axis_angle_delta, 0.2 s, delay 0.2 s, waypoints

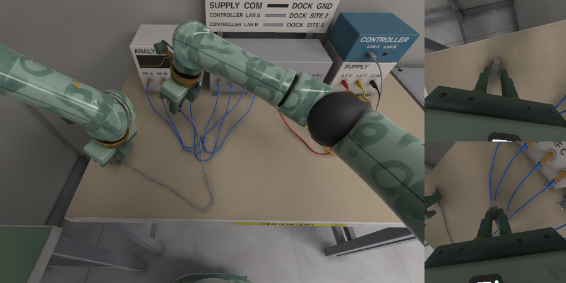R 558 102 86, 17 31 -93, 87 -49 -1, 15. L 438 262 24, 18 36 -92, 88 -47 -1, 26. Base. Head 0 54. Camera 154 0 468, 59 0 -80, 0 -100 0

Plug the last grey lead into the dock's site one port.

right position: 0.0 0.0 0.0; rotation: 0.62 -0.71 -0.32 0.1; gripper: 0.0
left position: 0.2 0.4 -1.1; rotation: -0.83 0.52 0.21 0.7
base: 0.0 0.0 0.0
head: 0.0 -0.1
